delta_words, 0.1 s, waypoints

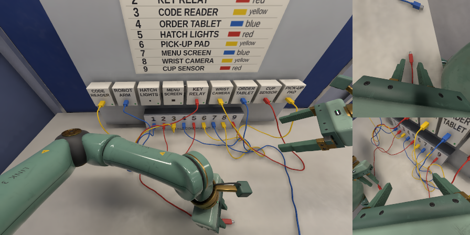R 307 288 237, -55 77 32, 51 0 86, 108. L 125 445 74, 47 86 -18, -35 0 -94, 32. Base. Head -3 44. Camera 499, 0 70 72, 100 0 0

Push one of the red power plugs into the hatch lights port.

R left 1 cw 1 L away 1 ccw 1 B500500500 E499498
